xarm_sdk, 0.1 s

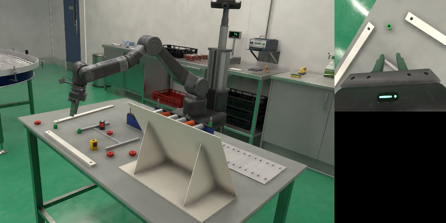R 777 -205 92, 17 -14 -98, -72 -69 -2, 33. Base. Camera 1420 1067 569, -69 -66 -31, -71 71 6
arm.set_servo_cartesian([776.9, -205.2, 92.3, -178.8, -12.6, -46.2])
arm.set_gripper_position(257)
base.move(0.0, 0.0, 0.0)

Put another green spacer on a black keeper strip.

arm.set_servo_cartesian([813.3, -243.7, 86.1, -179.4, -14.0, -43.1])
base.move(-0.1, 0.0, 0.0)
